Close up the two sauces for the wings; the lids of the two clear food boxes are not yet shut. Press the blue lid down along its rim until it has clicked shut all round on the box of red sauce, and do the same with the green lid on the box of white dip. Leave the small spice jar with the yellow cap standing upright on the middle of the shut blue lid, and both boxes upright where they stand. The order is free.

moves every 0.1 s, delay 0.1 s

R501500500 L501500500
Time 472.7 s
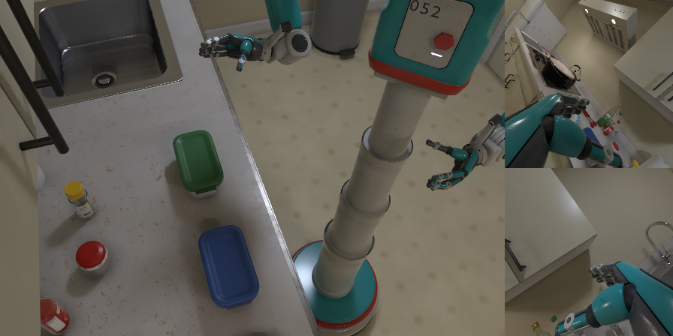C554 R487629408449486415418479553063t510492581i514569582m503570583r492570580l481569568e513604463 L579653366402484511512494599064t510508581i514431582m503430583r492430580l481431568e644621400

Rt505502501i500502499m500501500
Rt524517500i501506497m500506499r500503499
R501499499t538538491i502516491m500515497r499509497l498503498
Rt533554478i503520486m500522492r498519490l496506496
Rt508558469i503518485m500523487r497520487l494511491
Rt491542475m500513491r498514489l494510490
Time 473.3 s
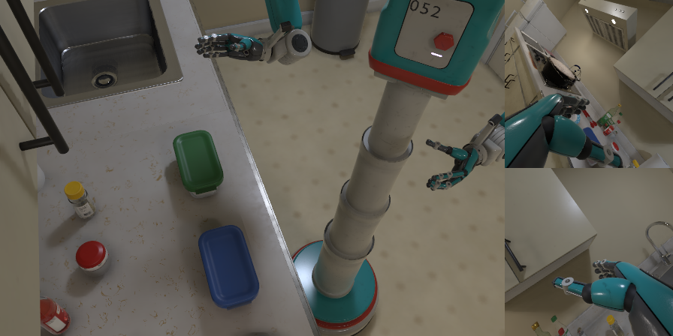C554 R487629407449486415418479553043t552535569i516587571m502589578r490584574l479572565e513604463 L579653366402484511512494599064t510508581i514431582m503430583r492430580l481431568e644621400

Rm500507494r499506495l497504496
Rt493507496i499498502m500503497
Rt496497503i495482515m500485509r500492506l499500499
Rt495486508i493461520m500453511r501464513l501484509
Rt488477508i495446514m501434490r504439497l506458505
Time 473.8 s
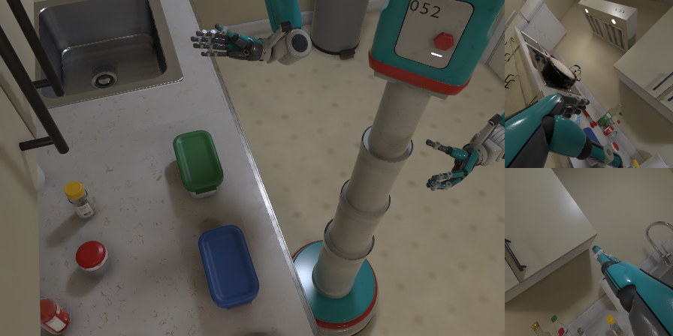C554 R487629407449486415418479553012t539565552i514585574m502590576r489588571l475578560e513604463 L579653366402484511512494599064t510508581i514431582m503430583r492430580l481431568e644621400

Rt480471501i498458505m502449470r504445471l510450485
Rt480475496m501476472r501469466l508465472
Rt487484497r500493481
Rt494494497i500497499m500499495r501499495
Rt498498498r501500497l501500496
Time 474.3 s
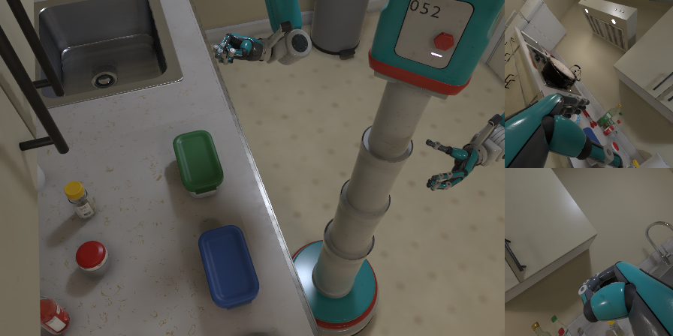C554 R487629407449486415418479553000t516531555i511536583m504529552r493526547l485525543e513604463 L580653366402484511512494599064t510508581i514431582m503430583r492430580l481431568e644621400

Rt499498499i501497499e508503504
Re521508510
Rt499499500i500497499l500501499e531511513
Re535513511
Ri500499500e537514508
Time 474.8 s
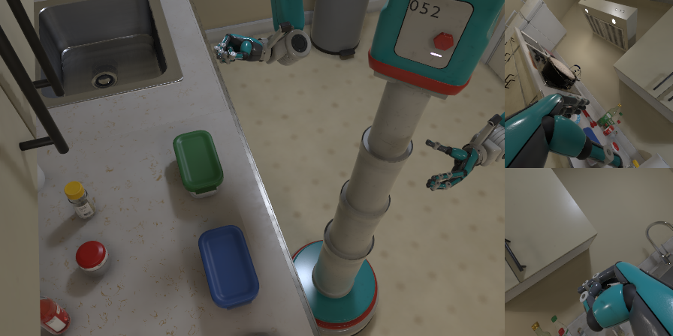C554 R487629407449486415418480553000t514529554i511532582m504529550r494526544l485525539e525609467 L579653366402484511512494599064t510508581i514431582m503430583r492430580l481431568e644621400

Re538514504
Re539514499
Re538514495
Re536514491
Re534514488
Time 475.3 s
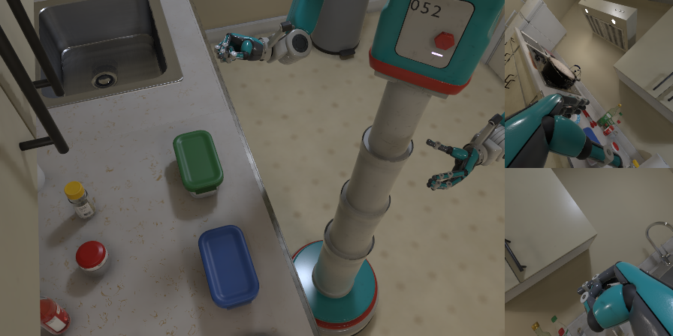C554 R487628408449486415418479553000t514529553i511531582m504529550r494526544l485526539e541615466 L580653366402484511512494599064t510508581i514431582m503430583r492430580l481431568e644621400

Re532513485
Re528511482
R500499492504498502500e519510483
R500499482510496504500e506509487
R501499475514494506500e498508490
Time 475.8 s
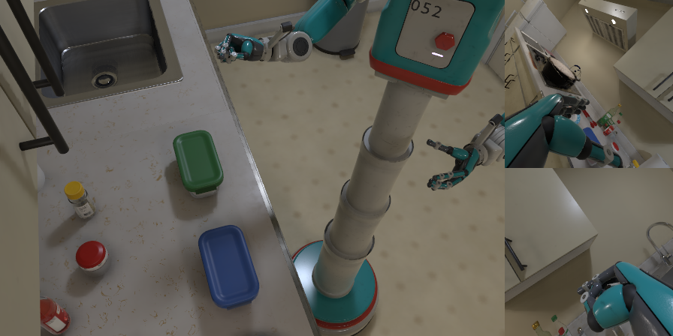C554 R488628405451489414417476550000t514529553i511531582m504529550r494526544l485526539e556622457 L580653366402484511512494599064t510508581i514431582m503430583r492430580l481431568e644621400

R501498472516493506500e495508491
R500498472516493506500
R501499472516493506500
R501499472516493506500
R501499472516493506500
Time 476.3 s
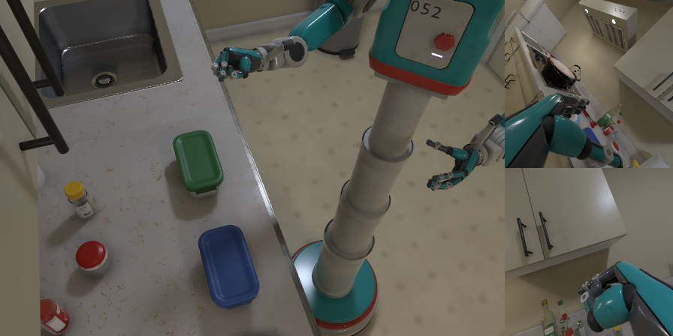C554 R488629390462511408416455530000t514529553i511531582m504529550r494526544l485526539e554627450 L580653366402484511512494599064t510508581i514431582m503430583r492430580l481431568e644621400

R501499472516493506500
R502499472516493506500
R502499472516494507500
R501500472516494507500
R501500472516493506500e491506479
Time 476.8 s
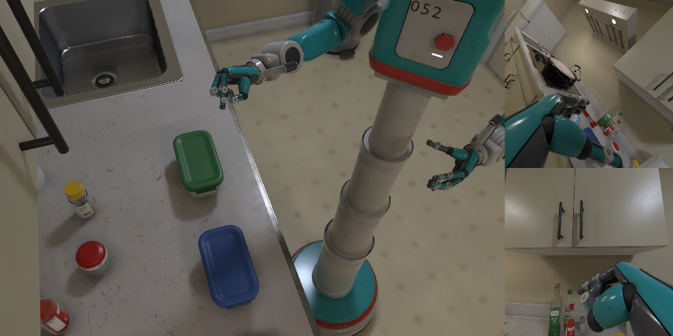C554 R489629375470535411420440504000t514529553i511531582m504529550r494526544l485526539e552632438 L580653366402484511512494599064t510508581i514431582m503430583r492430580l481431568e644621400

R501500472516493506500e487505482
R501501472515493506500e485504482
R501501472515493506500e484504481
R502501471516493506500e483503480
R502501471516494506500e480501481
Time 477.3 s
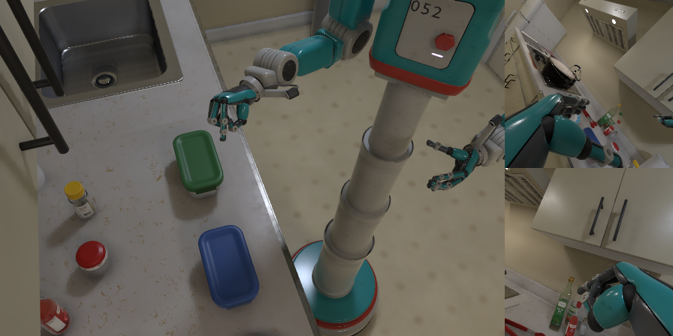C554 R489630359476557421428435475000t514529553i511531582m504529550r494526544l485526539e544635428 L580653366402484511512494599064t510508581i514431582m503430583r492430580l481431568e644621400

R502501471516494506500e476499483
R502502472516493506500e473497484
R502502472516493506500e470494483
R502502472516493506500e469491482
R502502472516493506500e473490478
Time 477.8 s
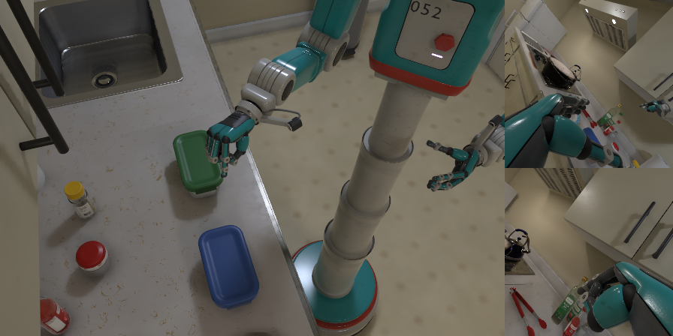C554 R489632343478576439439440448000t514529553i511531582m504529550r494526544l485526539e529632419 L580653365402484511512494599064t510508581i514431582m503430583r492430580l481431568e644621400

R502503472515493506500e480489474
R503503472515494506500e486488472
R503502474514494506500
R503501483510496504500
R502500494504498501500
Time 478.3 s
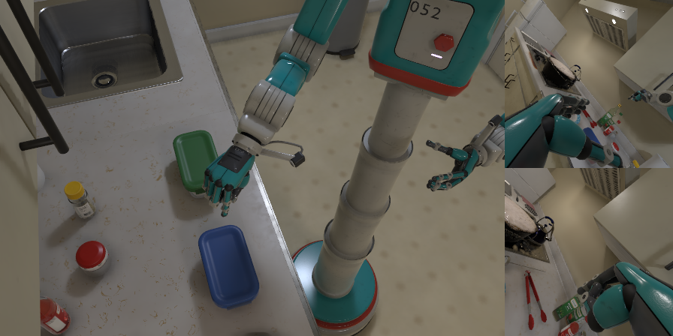C554 R490634329475588459452452427000t514529553i511531582m504529550r494526544l485526539e522626406 L580653365402484511512494599064t510508581i514431582m503430583r492430580l481431568e644621401

hold
hold
hold
hold
hold
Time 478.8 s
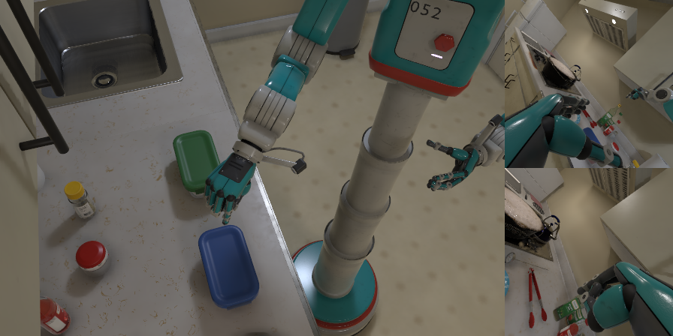C554 R490634328475588460453453425000t514529553i511531582m504529550r494526544l485526539e522626405 L580653366402484511512494599064t510508581i514431582m503430583r492430580l481431568e644621401

hold
hold
hold
hold
R500502502 L500503501
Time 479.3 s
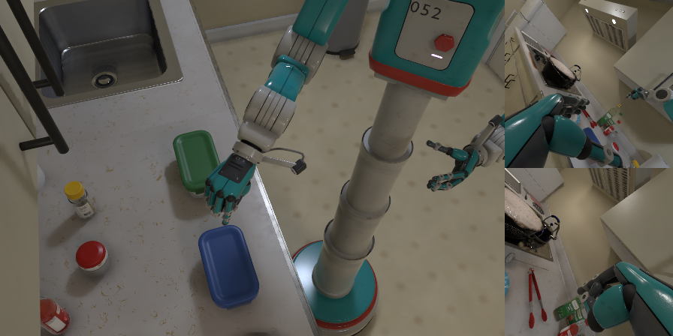C554 R490634328475588460453453425000t514529553i511531582m504529550r494526544l485526539e522626405 L580653365402484511512494599064t510508581i514431582m503430583r492430580l481431568e644621401

R500507502e501508499 L500507501e501508496
R500512502e502515498 L500512501e503513495
R501516501e502519498 L501517501e503517495
R501520501e501520499 L501520501e501520496
R501524501e502522499 L501524501e499523495
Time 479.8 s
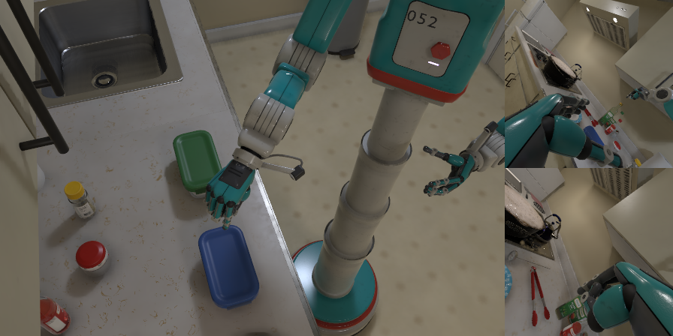C554 R490640328475588460453453425000t514529553i511531582m504529550r494526544l485526539e522634405 L580659365402484511512494599064t510508581i514431582m503430583r492430580l481431568e644628398

R500525501e502522499 L500525501e499523495
R500524502e502522499 L500524501e499523496
R500521502e501522499 L500522502e500521497
R501520501e500521499 L500521502e501521498
R501521501e500521499 L500520501e500521498
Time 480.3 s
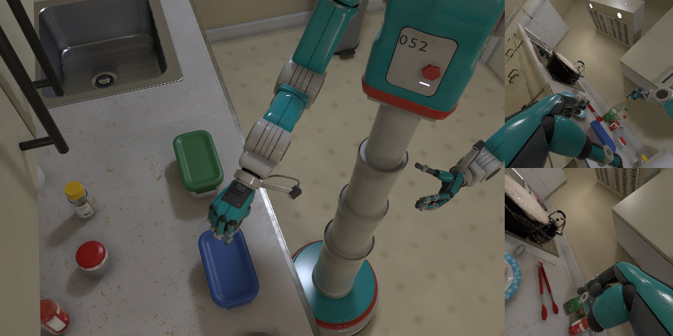C554 R490653328475588460453453425000t514529553i511531582m504529550r494526544l485526539e523645405 L580672366402484511512494599064t510508581i514431582m503430583r492430580l481431568e644640397

R500520501e500521499 L500519501e501520498
R500520502e501521499 L501520501e501521498
R500519502e500521499 L501520501e501521498
R500520501e500521499 L500521501e500521497
R500520501e500521498 L500520501e500521498
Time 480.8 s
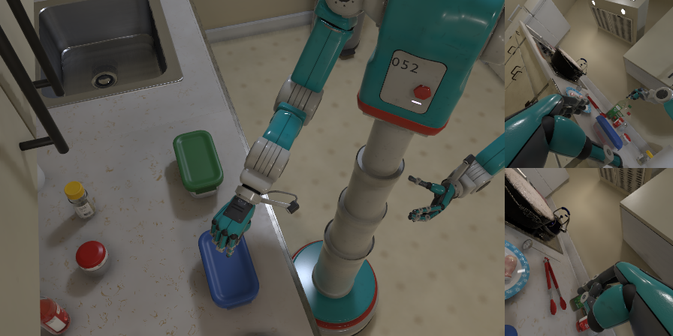C554 R490665328475588460453453425000t514529553i511531582m504529550r494526544l485526539e524657405 L580683365402484511512494599064t510508581i514431582m503430583r492430580l481431568e645651396

R501521501e501521499 L500521501e500521498
R501520501e500521499 L500520501e500520498
R500520501e500521499 L500520501e500520498
R500520502e501521499 L501521501e500521498
R500520502e501521499 L501521501e500521498
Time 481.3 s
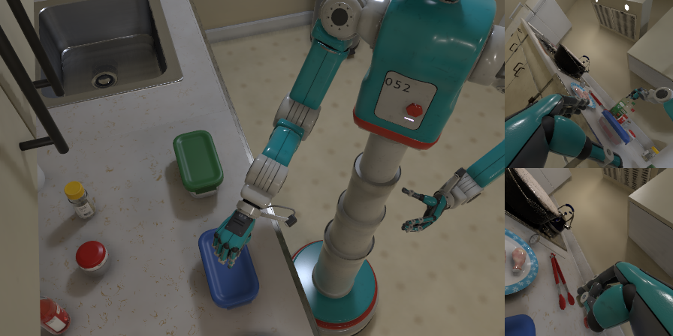C554 R490676328475588460453453425000t514529553i511531582m504529550r494526544l485526539e524669405 L580695365402484511512494599064t510508581i514431582m503430583r492430580l481431568e645662395

R500519501e500521499 L500520501e501520498
R501520501e500521498 L500520501e501521497
R501520501e500521499 L500520501e501521497
R500520501e500521499 L500521501e500521498
R500520501e501521499 L500521501e500521498
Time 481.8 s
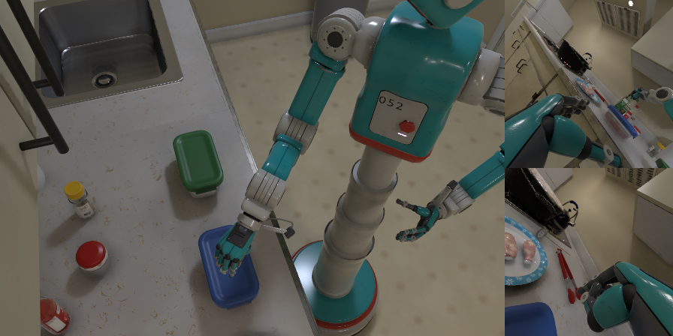C554 R490687328475588460453453425000t514529553i511531582m504529550r494526544l485526539e524680404 L580706365402484511512494599064t510508581i514431582m503430583r492430580l481431568e645673394

R500520501e501521499 L500520501e501520497
R500517501e500521498 L500517501e503518497
R501512501e499519497 L500512501e504516498
R501507502e500513498 L501508501e503510498
R500503502 Le501504498
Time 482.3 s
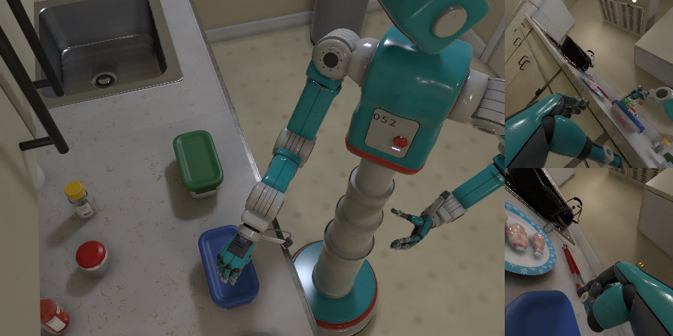C554 R490696328475588460453453425000t514529553i511531582m504529550r494526544l485526539e524690404 L580715365402484511512494599064t510508581i514431582m503430583r492430580l481431568e646682393

hold
hold
hold
R502507502e498501504
R503514504e496502508
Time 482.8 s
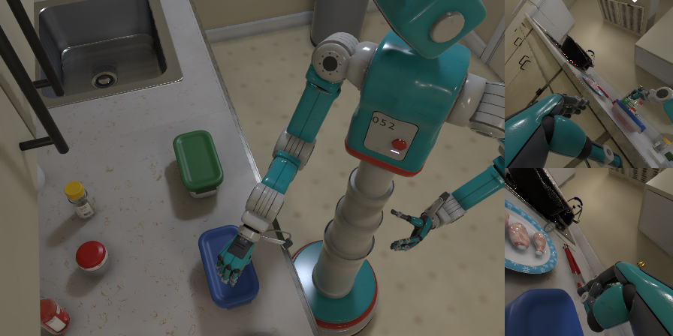C554 R490697328475588460453453425000t514529553i511531582m504529550r494526544l485526539e524690404 L580715365402484511512494599064t510508581i514431582m503430583r492430580l481431568e646682392

R504517505e495502510
R503516505e496501509
R502516504e499501506
R501516503
R502517503 L500500501
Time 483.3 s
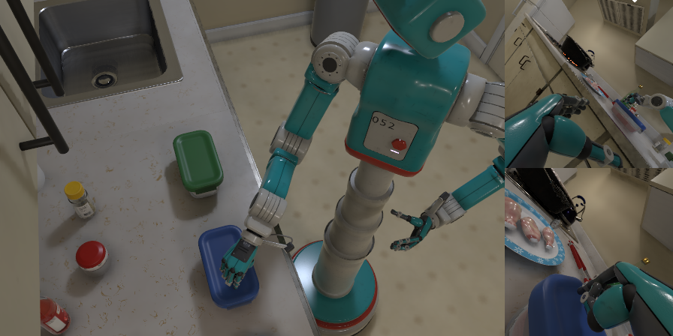C554 R491706330475588460453453425000t514529553i511531582m504529550r494526544l485526539e523691409 L580715365402484511512494599064t510508581i514431582m503430583r492430580l481431568e646682392

R502515503
R500515502i500499500
Ri501497499
R497512498i501493498
Ri501491498
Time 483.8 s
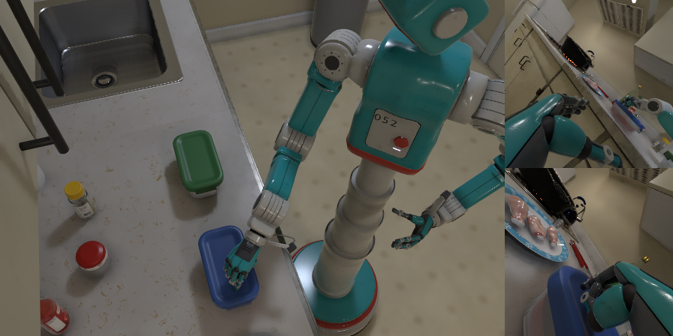C554 R493708331474587458454451426000t514529553i510539584m504529550r494526544l485526539e524692409 L580715366402484511512494599064t510508581i514431582m503430583r492430580l481431568e646682392

Ri501491498
R497510498i502490497
R496498497i502489497
R495485497i502488496
R494479508501501500500i502489496
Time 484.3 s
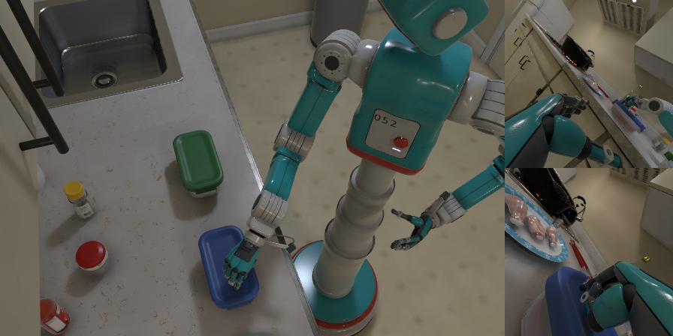C554 R492706330475588460453453425000t514529553i511533583m504529550r494526544l485526539e523691408 L580715365402484511512494599064t510508581i514431582m503430583r492430580l481431568e646683392

R494481524501503500500i500499500
R492488536501504500500
R490494541500504500500i499503501
R489499540500505499500i499502501
R488503538501505499500i500502501
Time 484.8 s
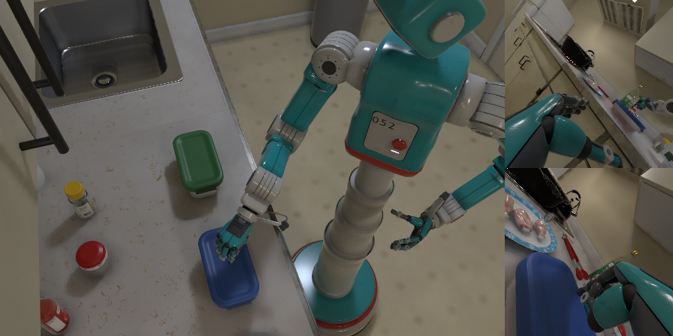C554 R487700345473589462449454428000t514529553i512529581m504529550r494526544l485526539e521693422 L580715366402484511512494599064t510508581i514431582m503430583r492430580l481431568e646682392

R490508533501504500500i500502501
R493512525501503500500
R497515515
R500516506500501500500
R502515502
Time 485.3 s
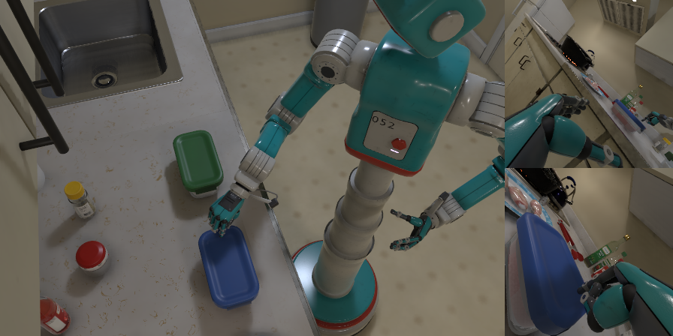C554 R484706358472589465444455430000t514529553i512532582m504529550r494526544l485526539e523693432 L580715366402484511512494599064t510508581i514431582m503430583r492430580l481431568e646682392

R503513501
R501512500i500499500
R499511498i500497499
Ri501493498
hold
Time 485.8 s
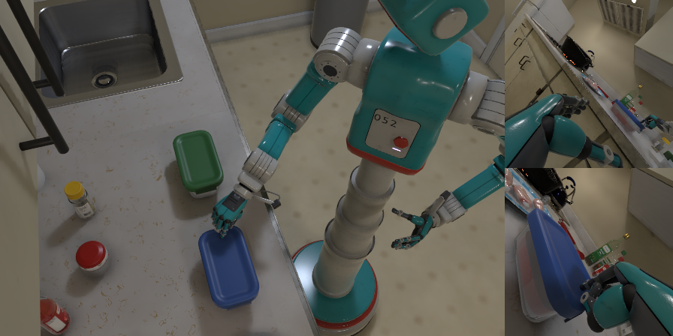C554 R485707359470588464445453431000t514529553i510538584m504529550r494526544l485526539e524693432 L580715366402484511512494599064t510508581i514431582m503430583r492430580l481431568e646682392

R497509498
R497498497i501493498
R496485498502501499500i501492498
R494476509501505499500i501494498
R494475523500509499500i500499500
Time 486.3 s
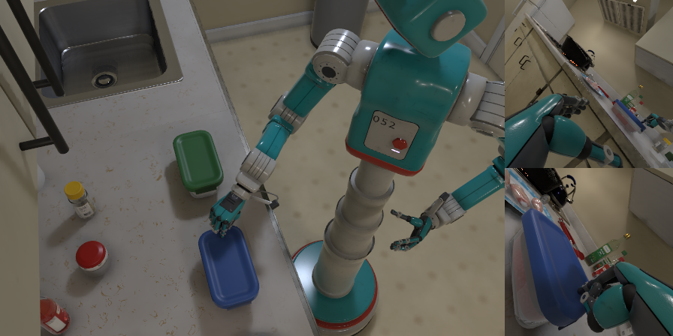C554 R483703359471589465443455431000t514529553i512530582m504529550r494526544l485526539e522692432 L579715365402484511512494599064t510508581i514431582m503430583r492430580l481431568e646682392

R493481534500512500500i500501500
R491489541501514500500i500502501
R489497544501515499500
R488501545501515499500i499503501
R488502544501514500500i500501500
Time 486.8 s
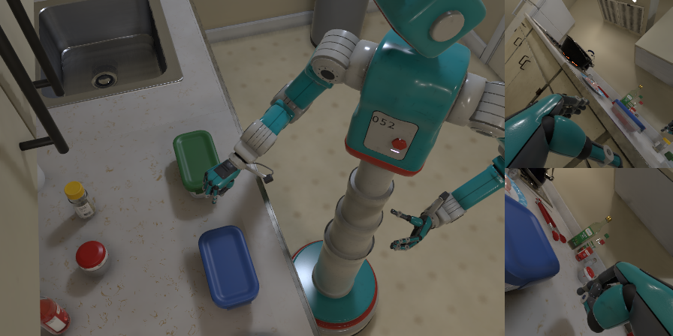C554 R479697379465590474428456447000t514529553i512531582m504529550r494526544l485526539e528691444 L580715366402484511512494599064t510508581i514431582m503430583r492430580l481431568e646682392

R489502541500514500500
R491501533500511500500
R494501525501508500500i500499500
R497501514501505500500
Ri500499500
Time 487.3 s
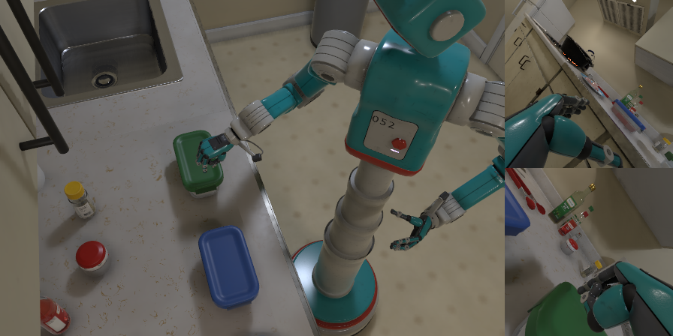C554 R474698397461590482418457462000t514529553i512531582m504529550r494526544l485526539e534689450 L580715366402484511512494599064t510508581i514431582m503430583r492430580l481431568e646682392

Ri500501500
hold
hold
hold
Ri500501500
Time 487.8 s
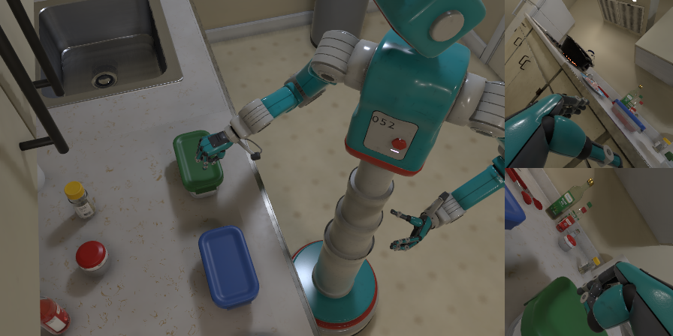C554 R474698397461590483418457462000t514529553i512530582m504529550r494526544l485526539e534689450 L580715366402484511512494599064t510508581i514431582m503430583r492430580l481431568e646682392

hold
Ri499503501
hold
Ri500501500
hold
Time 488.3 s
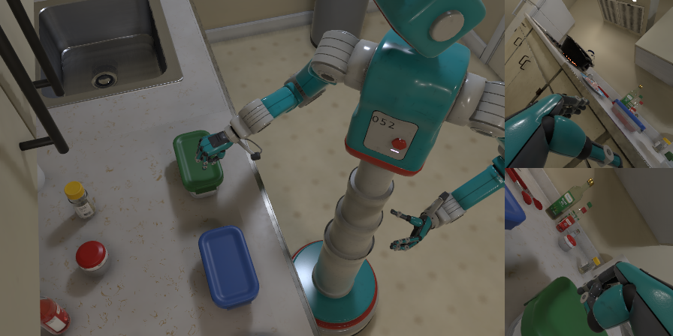C554 R474698397461590483418457462000t514529553i511532582m504529550r494526544l485526539e534689450 L580715366402484511512494599064t510508581i514431582m503430583r492430580l481431568e646682392

R500503499500502500500
R499508499499507500500
R499511498499511500500
R499512498500512500500e509509483
R500513499500509500500e505505490
